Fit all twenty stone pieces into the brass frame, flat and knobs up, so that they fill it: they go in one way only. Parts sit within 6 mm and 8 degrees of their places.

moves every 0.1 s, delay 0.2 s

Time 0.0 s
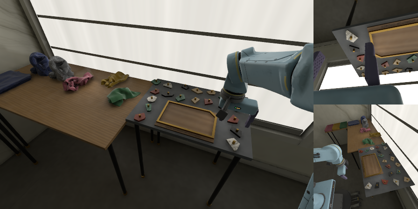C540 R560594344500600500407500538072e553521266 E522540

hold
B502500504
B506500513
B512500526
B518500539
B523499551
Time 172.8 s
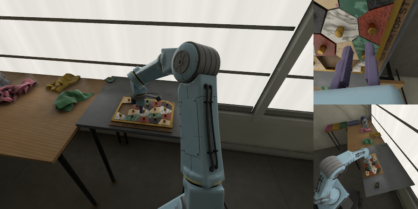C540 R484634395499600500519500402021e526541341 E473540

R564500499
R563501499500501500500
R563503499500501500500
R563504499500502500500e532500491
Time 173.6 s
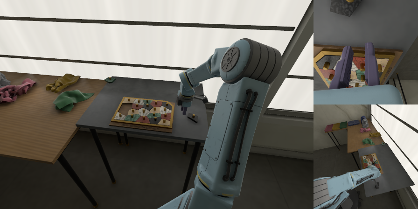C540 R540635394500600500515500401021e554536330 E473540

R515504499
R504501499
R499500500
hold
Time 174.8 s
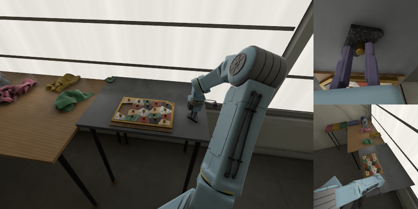C540 R551645396500600500514500401021e562542334 E473540

hold
hold
hold
hold
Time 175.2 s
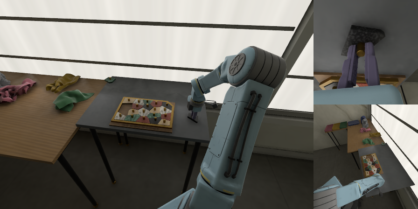C540 R551645397500600500514500401012e562542334 E473540

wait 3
R500499500
R500492500
R501478500
R495469501
R482470502500499500500
R465477505500498500500
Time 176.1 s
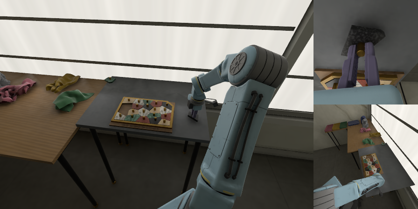C540 R551641396500600500514500401012e561540332 E473540

R450486506500497500500
R440493507499496500500
R438496507500496500500
R439497507500497500500
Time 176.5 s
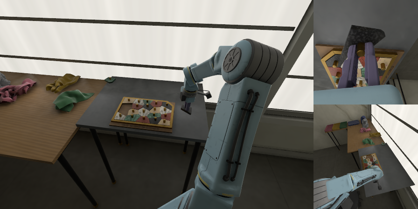C540 R538631398499600500517500401012e553537330 E473540

R438497506500497500500e475508516
R439498507500496500500
R441500507500496500500
R438501507500496500500
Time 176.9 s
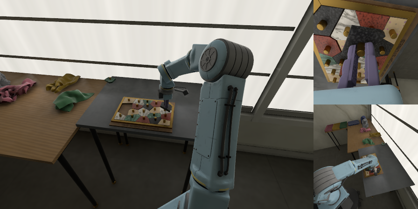C540 R510629401500600499522499402012e542539337 E473540

R439503506501497501500
R439504506501497501500
R438504506500496500500
R444504506500496500500
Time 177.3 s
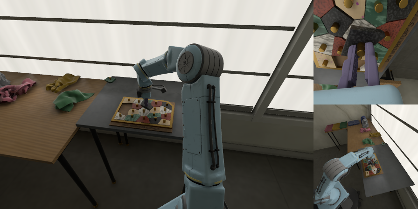C540 R484629404500600500527500404012e528544344 E473540

R453504505500497500500
R467508503
R484518502501499500500
R494523502
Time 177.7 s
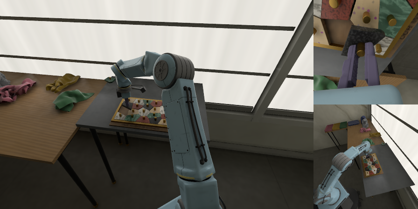C540 R459631406500600499532499405012e512553351 E473540

R499514501
hold
hold
hold
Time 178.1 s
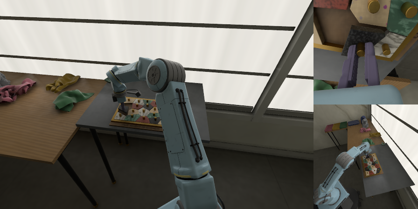C540 R455639407500600500533500406012e508557353 E473540

R500500500
R500500498
R499501496
R499503496
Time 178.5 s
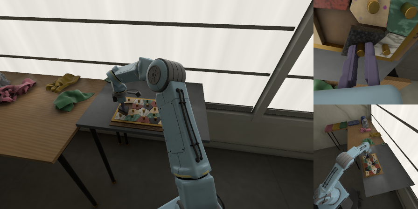C540 R455639407500600500533500406012e509557353 E473540

R500505498
R501506500
R500505499
R499504497
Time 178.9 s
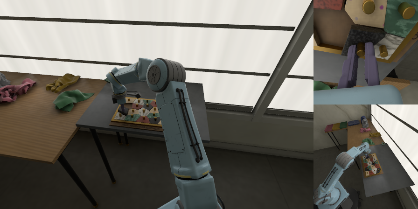C540 R455641406500600500533500406012e508557353 E473540

R498503497500499500500
R499503497
hold
R500501499
